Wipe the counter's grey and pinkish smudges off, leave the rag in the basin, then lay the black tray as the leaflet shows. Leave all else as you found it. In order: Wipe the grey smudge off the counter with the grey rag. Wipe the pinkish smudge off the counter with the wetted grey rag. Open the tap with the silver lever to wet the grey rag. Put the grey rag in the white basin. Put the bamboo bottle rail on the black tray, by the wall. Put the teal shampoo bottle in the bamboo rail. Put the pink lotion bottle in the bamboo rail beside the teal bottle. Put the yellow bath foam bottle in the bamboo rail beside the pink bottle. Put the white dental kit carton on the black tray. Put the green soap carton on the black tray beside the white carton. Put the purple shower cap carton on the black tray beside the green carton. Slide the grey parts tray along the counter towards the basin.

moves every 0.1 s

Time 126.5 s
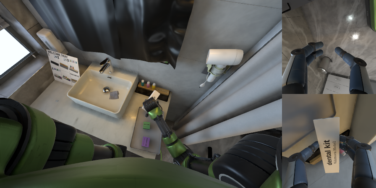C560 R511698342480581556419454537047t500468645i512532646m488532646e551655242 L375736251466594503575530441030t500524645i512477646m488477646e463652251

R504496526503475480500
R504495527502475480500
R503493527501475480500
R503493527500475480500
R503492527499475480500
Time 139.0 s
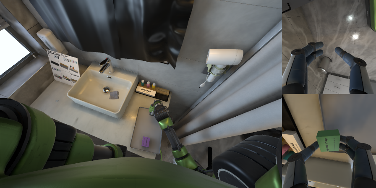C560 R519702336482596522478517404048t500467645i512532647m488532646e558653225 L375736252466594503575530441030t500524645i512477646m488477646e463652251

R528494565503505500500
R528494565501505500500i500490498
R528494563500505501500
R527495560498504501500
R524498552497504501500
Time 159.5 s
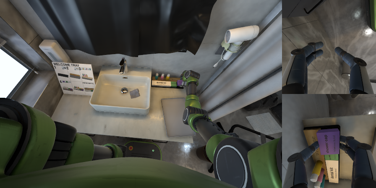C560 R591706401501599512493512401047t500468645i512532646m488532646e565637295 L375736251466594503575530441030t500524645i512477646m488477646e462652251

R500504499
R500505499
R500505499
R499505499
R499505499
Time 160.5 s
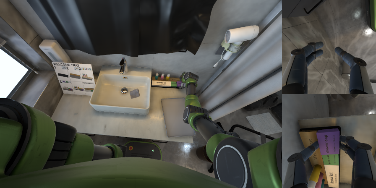C560 R590712401501599513493513401047t500468645i512532646m488532646e566636297 L375736251466594503575530441030t500524645i512477646m488477646e462652251

R500505499
R500504499
hold
hold
hold
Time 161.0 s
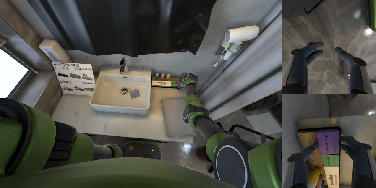C560 R591713402501599512493513401047t500468645i512532646m488532646e566636297 L375736251466594503575530441030t500524645i512477646m488477646e463652251

Rt500506499i500495499m500495499
Rt500501500i500500501m500500501
Rt500499500i500502500m500501500
Rt500498500i500503500m500503500
Rt500497500i500503500m500504500
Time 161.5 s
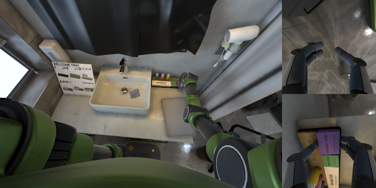C560 R591713401501599512493512401052t500465645i512535647m488534647e566636297 L375736251466594503575530441030t500524645i512477646m488477646e462652251

Rt500494500i500505500m500506500
hold
L500500499
Rm500501500
hold
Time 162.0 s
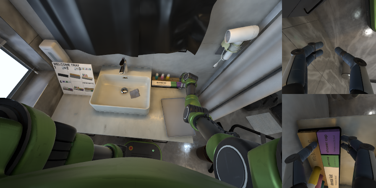C560 R591713401501599513493513401062t500460645i512539647m488539647e566636297 L375736251466594503575530441030t500524645i512477646m488477646e462652251

hold
hold
R500486499
R499475498500498499500
R496474491503490496500
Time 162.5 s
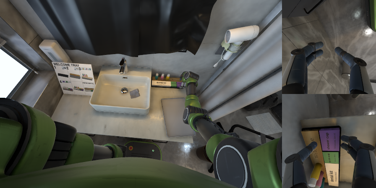C560 R590708401502599513495513401062t500460645i512539647m488539647e566637296 L375736251466594503575530441030t500524645i512477646m488477646e462652251

R491483481505481493500
R484490466507473491500
R477493454508468489500
R473495445507465489500
R471496442507463489500
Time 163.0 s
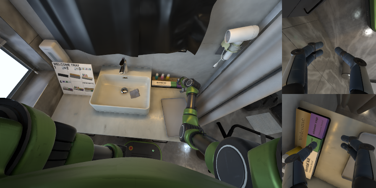C560 R582704385508596525539520410062t500460645i512539647m488539647e560648275 L375736251466594503575530441030t500524645i512477646m488477646e462652251

R472496442505463489500
R473497443504463489500
R475498446503464488500
R477499450502464488500
R478499453501464488500
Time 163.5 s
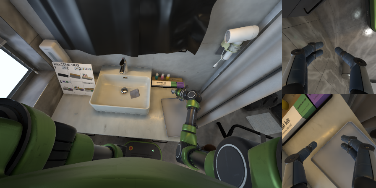C560 R571703362509593536583513445062t500460645i512539647m488539647e554654252 L375736251466594503575530441030t500524645i512477646m488477646e463652251

R480499456500463487500
R482499459500464487500
R484500462500464486500
R486500465499464486500
R486500467499464486500
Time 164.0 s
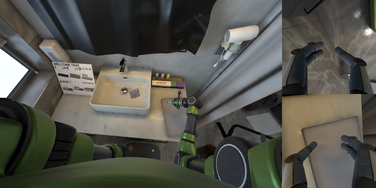C560 R564702346508591541600493497062t500460645i512539647m488539647e550655241 L375736252466594503575530441030t500524645i512477646m488477646e463652251

R488500470499465485500
R489500471498465485500
R490499474498465485500
R491500476498465485500
R492500479498465485500
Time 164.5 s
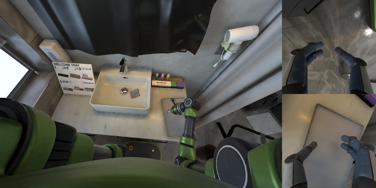C560 R559702334506590543583472548062t500460645i512539647m488539647e548655236 L375736252466594503575530441030t500524645i512477646m488477646e463652251

R492500480498466484500
R493499481498466484500
R494500482498466484500
R495500484499466484500
R495502486499468485500
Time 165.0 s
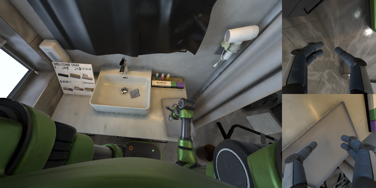C560 R557702327505589545540457581062t500460645i512539647m488539647e549654232 L375736252466594503575530441030t500524645i512477646m488477646e463652251

R497502490499477489500
hold
R500500499
hold
hold
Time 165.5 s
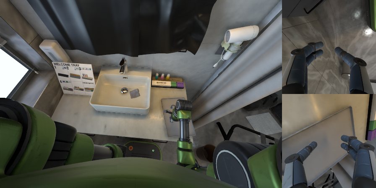C560 R556703325505590544524456587062t500460645i512539647m488539647e549654230 L375736252466594503575530441030t500524645i512477646m488477646e463652251

hold
R497505490501500501500
R494511481
R490519478501501501500
R488521483
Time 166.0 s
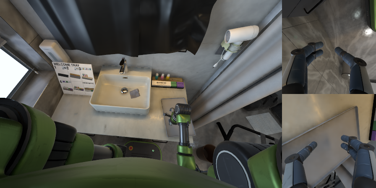C560 R554707320504589545525455586062t500460645i512539647m488539647e549653225 L375736252466594503575530441030t500524645i512477646m488477646e463652251

R485519491
R483513497
R480507501
R479503501
R478500502
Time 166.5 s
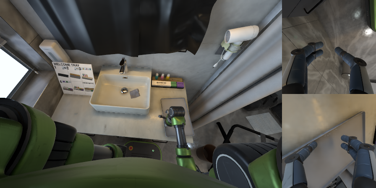C560 R546712319504589545525455586062t500460645i512539647m488539647e551653223 L375736251466594503575530441030t500524645i512477646m488477646e463652251

R477500501
R477500501t500499501
R477500501
R477500502
R478500502t500498500
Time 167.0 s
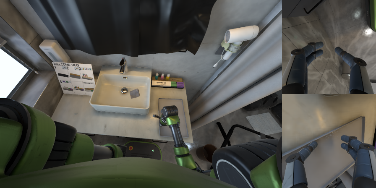C560 R536712320504589545525455586062t500460646i512539647m488539647e554653225 L375736252466594503575530441030t500524645i512477646m488477646e463652251

R478500502
R480499501t500498500
R486499500
hold
hold
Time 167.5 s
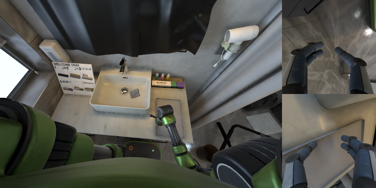C560 R530712320504589545525455586062t500459646i512539647m488539647e555653227 L375736252466594503575530441030t500524645i512477646m488477646e463652251

hold
R502489499
R505477499501500500500
R506462499504500500500
R506454499508500499500
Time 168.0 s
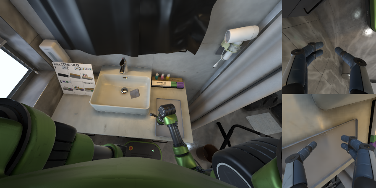C560 R531703320504588548525453585063t500459646i512539647m488539647e555653226 L375736251466594503575530441030t500524645i512477646m488477646e463652251

R504449498511500499500t500501500
R502450498512500499500
R501458498511500499500
R501467499509500499500
R501481499
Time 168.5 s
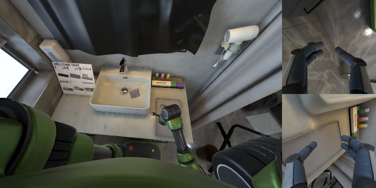C560 R532684320505579561524440576063t500459646i512539647m488539647e557652220 L375736252466594503575530441030t500524645i512477646m488477646e463652251

hold
R500498500501500500500
hold
hold
hold
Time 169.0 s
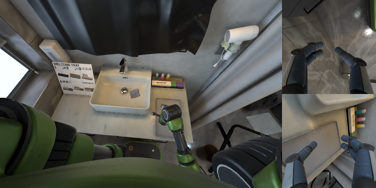C560 R532683320505578562524439576063t500459646i512539647m488539647e558652220 L375736252466594503575530441030t500524645i512477646m488477646e463652251

hold
hold
hold
hold
hold
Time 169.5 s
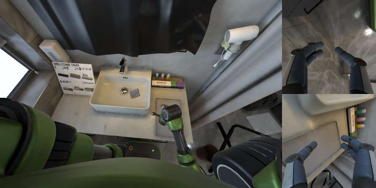C560 R532683320505578562524439576063t500459646i512539647m488539647e558652220 L375736252466594503575530441030t500524645i512477646m488477646e463652251

hold
hold
hold
hold
hold
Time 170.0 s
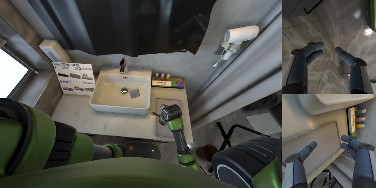C560 R532683320505578562524439576063t500459646i512539647m488539647e558652220 L375736252466594503575530441030t500524645i512477646m488477646e463652251

done
